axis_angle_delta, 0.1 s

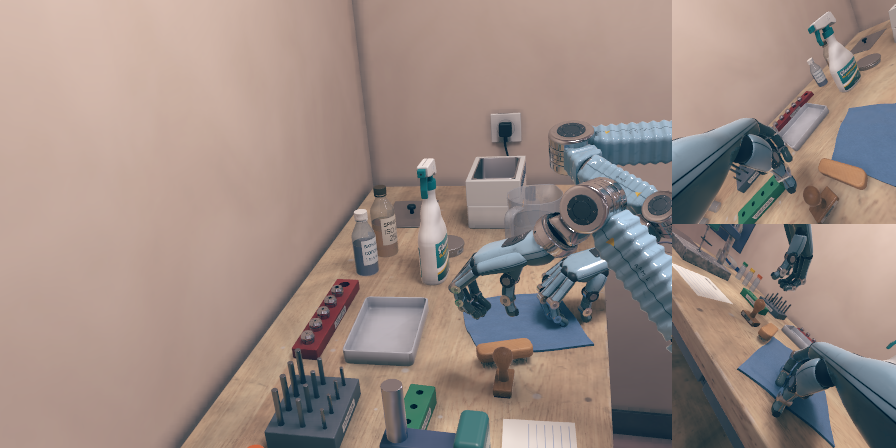R 393 128 16, 7 3 -100, 92 37 8, 28, tips 16 67 127, 25 111 127, 6 112 127, -11 112 122, -27 115 106. L 506 333 150, -6 2 -100, -97 25 7, 29, tips 16 -66 126, 25 -112 127, 6 -112 127, -11 -113 122, -28 -116 106. Camera 382 1293 714, 34 -86 -38, -94 -31 -13

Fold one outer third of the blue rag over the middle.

right position: -0.1 -0.1 -0.3; rotation: -0.60 0.79 0.15 0.3; gripper: 1.9; thumb: 0.0 0.4 0.0; index: 0.0 -0.5 0.1; middle: 0.0 -0.5 0.1; ring: 0.0 -0.5 0.0; little: 0.0 -0.5 0.0
left position: 0.0 0.0 0.0; gripper: 2.9; thumb: 0.0 0.1 0.0; index: 0.0 0.0 0.0; middle: 0.0 0.0 0.0; ring: 0.0 0.0 0.0; little: 0.0 0.0 0.0
